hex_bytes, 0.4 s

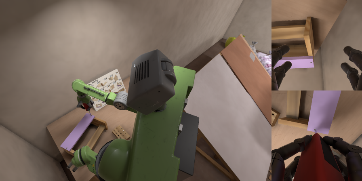R -364 865 606, -2 100 4, -99 -3 15, 18, tips 21 -16 144, 18 19 146, -18 16 145, -18 -16 145. L -339 918 234, -42 89 18, -45 -3 -89, 103, tips 19 59 147, 18 -60 147, -18 -60 147, -18 59 147. Base. Camera 1158, 3 74 68, 100 -3 0

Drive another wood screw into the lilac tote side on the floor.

8177AA86B800800800F918008008008008008008008008008008008008068037FA8008008002DF800800800800800800800800800800800800800800800
